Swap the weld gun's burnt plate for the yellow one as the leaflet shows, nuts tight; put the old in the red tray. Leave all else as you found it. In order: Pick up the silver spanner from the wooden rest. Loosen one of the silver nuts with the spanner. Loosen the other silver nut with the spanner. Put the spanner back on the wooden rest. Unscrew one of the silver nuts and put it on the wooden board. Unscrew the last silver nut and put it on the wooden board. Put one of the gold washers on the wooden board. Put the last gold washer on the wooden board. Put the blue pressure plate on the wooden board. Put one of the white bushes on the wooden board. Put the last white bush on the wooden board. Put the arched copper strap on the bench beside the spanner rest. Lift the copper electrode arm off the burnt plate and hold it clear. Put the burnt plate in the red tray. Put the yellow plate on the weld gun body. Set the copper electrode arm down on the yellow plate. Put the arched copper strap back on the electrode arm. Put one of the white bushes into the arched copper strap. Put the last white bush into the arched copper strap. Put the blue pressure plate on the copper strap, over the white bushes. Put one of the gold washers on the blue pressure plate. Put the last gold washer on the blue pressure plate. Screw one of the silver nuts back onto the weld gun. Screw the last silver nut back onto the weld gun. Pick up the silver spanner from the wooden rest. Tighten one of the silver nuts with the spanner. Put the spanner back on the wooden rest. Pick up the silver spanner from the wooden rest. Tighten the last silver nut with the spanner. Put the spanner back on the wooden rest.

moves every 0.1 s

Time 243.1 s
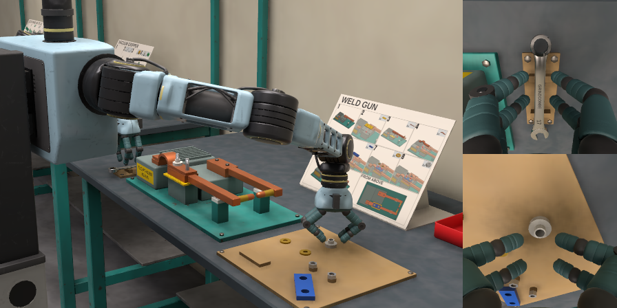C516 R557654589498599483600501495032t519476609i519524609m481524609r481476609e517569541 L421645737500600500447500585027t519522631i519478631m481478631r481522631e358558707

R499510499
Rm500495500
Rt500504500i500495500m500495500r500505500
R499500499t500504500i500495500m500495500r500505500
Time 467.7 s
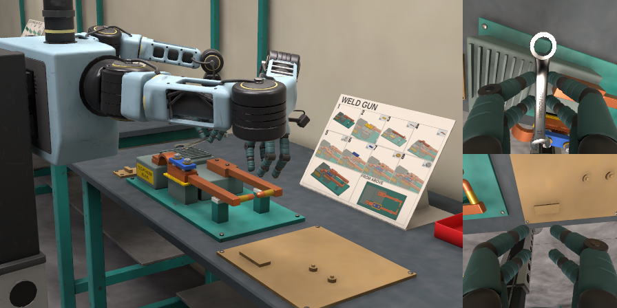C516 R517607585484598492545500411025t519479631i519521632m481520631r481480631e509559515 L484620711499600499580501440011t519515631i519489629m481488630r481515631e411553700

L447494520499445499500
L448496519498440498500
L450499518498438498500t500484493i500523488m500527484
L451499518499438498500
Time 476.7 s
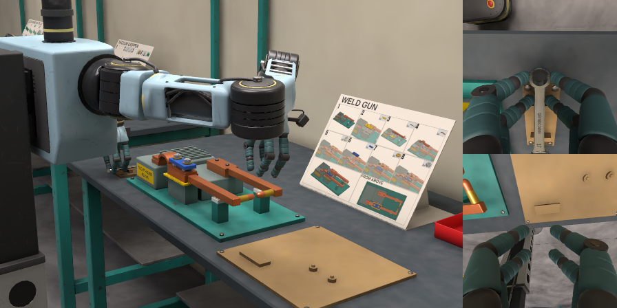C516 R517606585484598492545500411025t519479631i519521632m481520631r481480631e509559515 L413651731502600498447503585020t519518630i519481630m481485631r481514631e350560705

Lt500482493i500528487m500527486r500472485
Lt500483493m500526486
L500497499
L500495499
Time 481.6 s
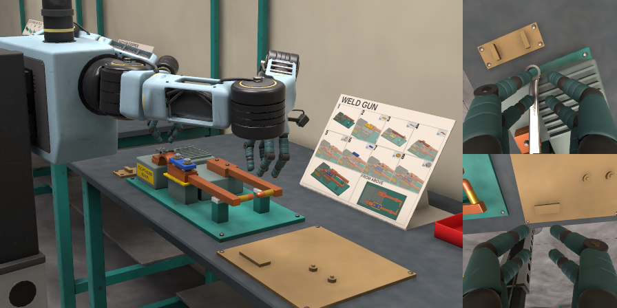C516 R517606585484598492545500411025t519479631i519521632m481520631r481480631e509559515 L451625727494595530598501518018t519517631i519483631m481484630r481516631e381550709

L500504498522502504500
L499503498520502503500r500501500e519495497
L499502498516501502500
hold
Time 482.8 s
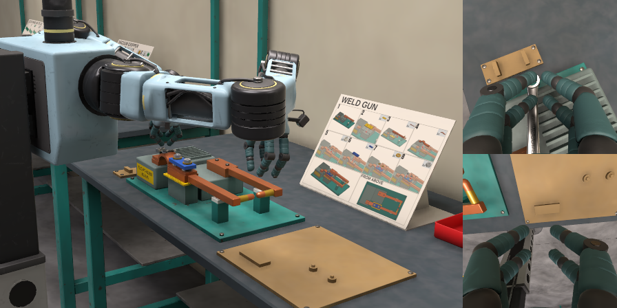C516 R517606585484598492545500411025t519479631i519521632m481520631r481480631e509559515 L451627727490583555599501516003t519508631i519490631m481490631r481511631e387549708

Li500505500m500505500r500496500
Li500505500m500504500r500496500
Lm500503500r500496500
Lt500498499i500502499r500499500
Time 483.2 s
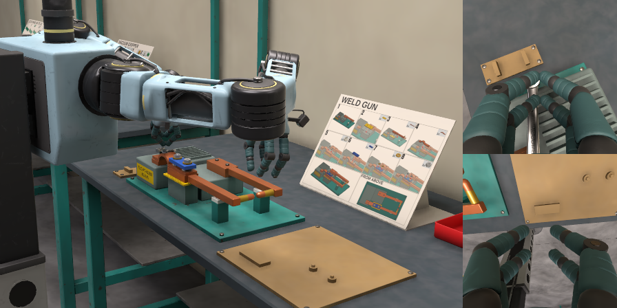C516 R517606585484598492545500411025t519479631i519521632m481520631r481480631e509559515 L451627727490583555599501516000t519505631i519493631m481495631r481508631e387549708

Lt500495497i500506497m500506497r500495498
Lt500495498m500506497r500496498
Lr500495498
hold
L499499499499500500500m500505498
L498496500494500499500t500496498
L498491501487500498500
L498485502477500496500
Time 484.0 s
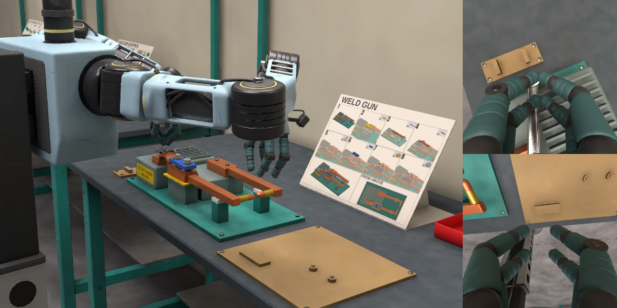C516 R517607585484598492545500411025t519479631i519521632m481520631r481480631e509559515 L451626727491586550599501516000t519505631i519493631m481495631r481508631e385548708

L498480502470500495500t500497498
L499480502471500494500i500505498r500496498
L499484502476500495500
L500490501485500497500
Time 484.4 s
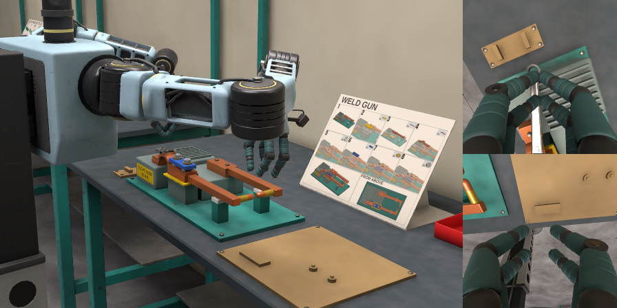C516 R517606585484598492545500411025t519479631i519521632m481520631r481480631e509559515 L451620727496598521599501516000t519505631i519493631m481495631r481508631e379548709

hold
Lm500504498
Lt500497499i500504498
L498499499
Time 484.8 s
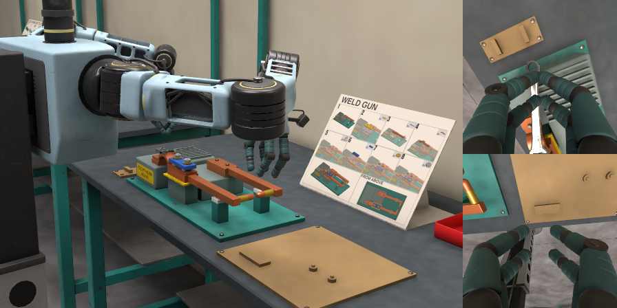C516 R517607585484598492545500411025t519479631i519521632m481520631r481480631e509559515 L451619727497599514599501516000t519505631i519493631m481495631r481508631e378549709

hold
Lt500501500i500501500m500501500r500499500
Lt500516504i500486504m500485504r500514504
Lt500537506i500465506m500463506r500529506
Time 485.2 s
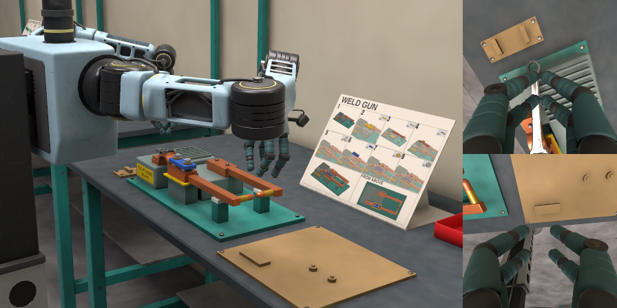C516 R517606585484598492545500411025t519479631i519521632m481520631r481480631e509559515 L451619727496599514599501516010t519514634i519487633m481489633r481513633e378549709

Lt500551502i500453503m500445501r500551502
Lt500542498i500453497m500457499r500547498
Lt500526495i500467494m500468494r500534494
Lt500513495
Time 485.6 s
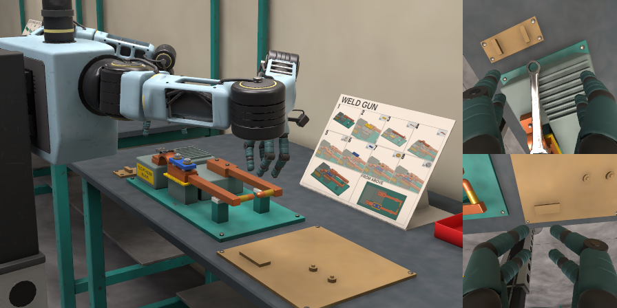C516 R517606585484598492545500411025t519479631i519521632m481520631r481480631e509559515 L451619727496599514599501516108t519562633i519438633m481440634r481562633e378549709

Li500492497
hold
L499500497498499499500t500489499i500511499m500510499r500489499
L499500493493499498500t500488500i500512500r500488500
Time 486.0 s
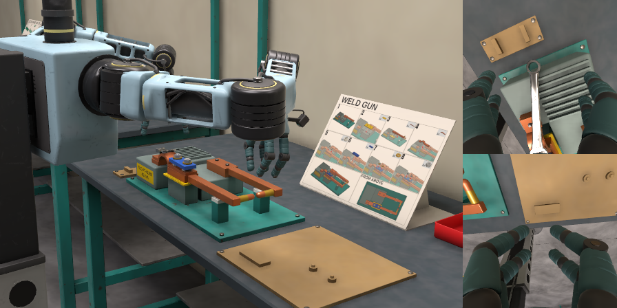C516 R517606585484598492545500411025t519479631i519521632m481520631r481480631e509559515 L451619727497599513599501516106t519560631i519439632m481439632r481561631e378549709

L499500489489499497500t500488500m500511500r500488500
L499499486486499497500t500489500i500510499m500510499r500489500
L499500485485498497500t500488497i500510499m500511499r500488498
L499501484484498497500t500489493i500511498m500511497r500488494
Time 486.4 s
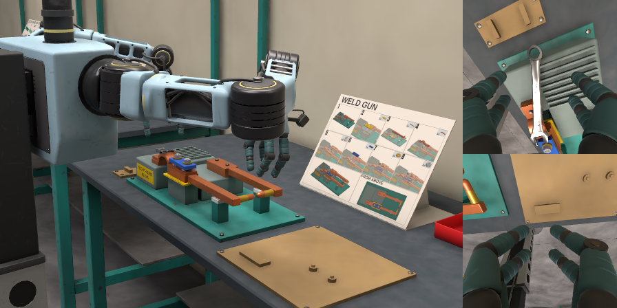C516 R517606585484598492545500411025t519479631i519521632m481520631r481480631e509559515 L451619722500600498598501518077t519545630i519451631m481452631r481547631e377550709

L499504483485498497500t500485485i500511490m500512489r500487487
L499507482486498497500t500485484i500515485m500517483r500484483
L498511482489499497500t500487486i500515483m500515483r500486485
L499514483492499498500t500491491i500513487m500511488r500490489
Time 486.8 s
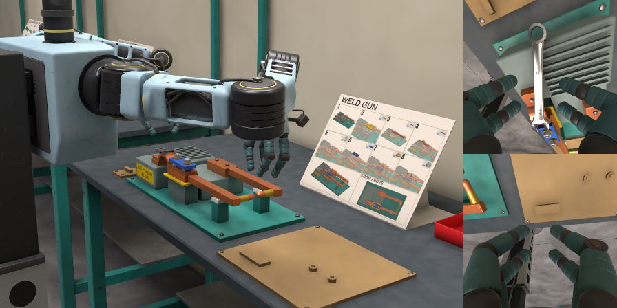C516 R517606585484598492545500411025t519479631i519521632m481520631r481480631e509559515 L451622716503599483598500519043t519528612i519468617m481470615r481529614e375552710

L499513487t500497497i500509490m500508492r500492493
Lt500497498i500507494m500503497r500498497
L499504496i500502497m500502497r500497498
Lt500501500i500499500m500500499r500501500
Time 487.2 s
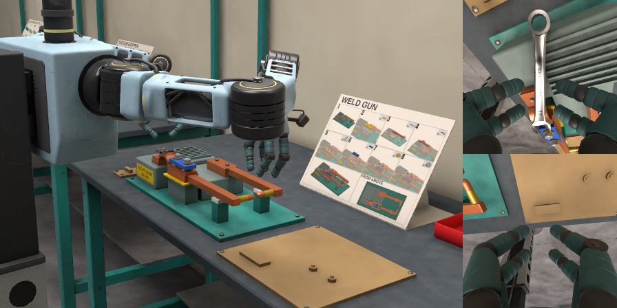C516 R517606585484598492545500411025t519479631i519521632m481520631r481480631e509559515 L451625714503598481598500520032t519524609i519476609m481475610r481525610e375554710

L499500499t500497498i500504498m500505497r500494497
Lt500499500i500502500m500502500r500499500
Lt500496498i500505498m500504498r500496498
Lt500500501i500500501m500500501r500501500
Lt500501500i500499500r500501500
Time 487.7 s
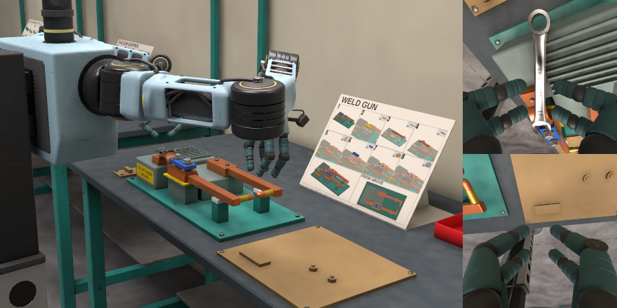C516 R517606585484598492545500411025t519479631i519521632m481520631r481480631e509559515 L451625714504598480598500520029t519523609i519478609m481477609r481522608e375554710

Lm500499501
Li500499500r500501501
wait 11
L499505499499499497500
L499510498499498495500
L498515498499497494500
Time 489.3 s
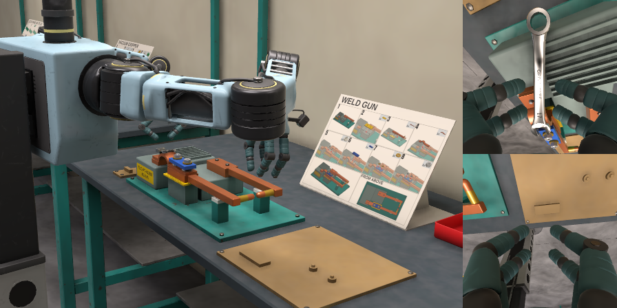C516 R517607585484598492545500411025t519479631i519521632m481520631r481480631e509559515 L451627714507598480598497521030t519523609i519477609m481477609r481523609e374555710

L498515498499497494500
L498511499
hold
hold
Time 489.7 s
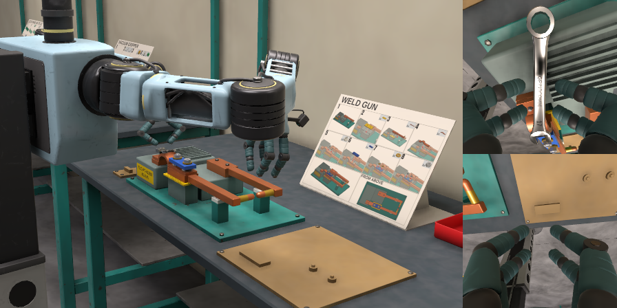C516 R517606585484598492545500411025t519479631i519521632m481520631r481480631e509559515 L451630713511597479597494523030t519523609i519477609m481477609r481523609e372556710

hold
hold
L500505498500500499500
L500509497
L501511496500499499500
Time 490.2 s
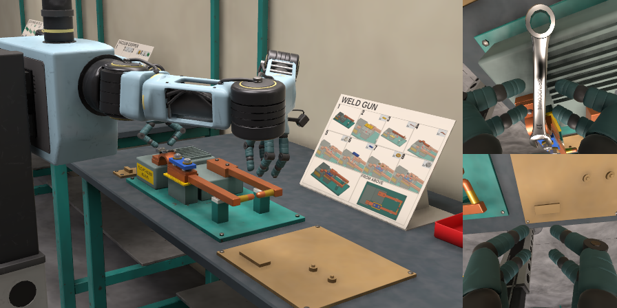C516 R517606585484598492545500411025t519479631i519521632m481520631r481480631e509559515 L451632713512597479597493523030t519523609i519477609m481477609r481523609e372557710

L501510497
hold
hold
hold
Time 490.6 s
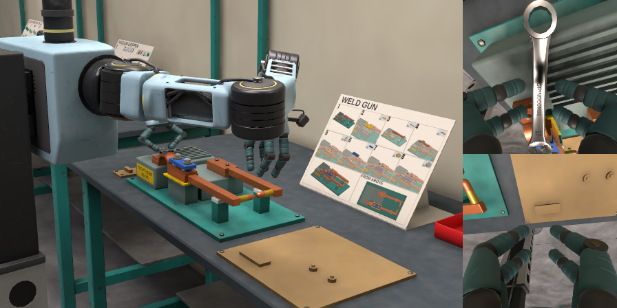C516 R517606585484598492545500411025t519479631i519521632m481520631r481480631e509559515 L451634712513597479597493524030t519523609i519477609m481477609r481523609e372558710

Lt500495500i500505500m500505500r500495500
hold
L499500499t500495500i500505500m500505500r500495500
Lt500495500i500505500m500505500r500495500
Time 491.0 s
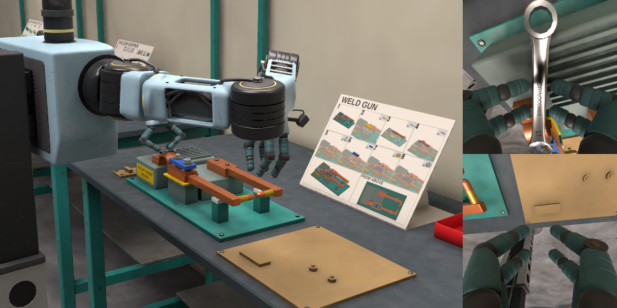C516 R517606585484598492545500411025t519479631i519521632m481520631r481480631e509559515 L451635712513597479597493524020t519518609i519482609m481482609r481519609e372558710

Lt500495500i500505500m500505500r500495500
Lt500495500i500505500m500505500r500495500
Lt500495500i500505500m500505500r500495500
Lt500495500i500505500m500501500r500495500
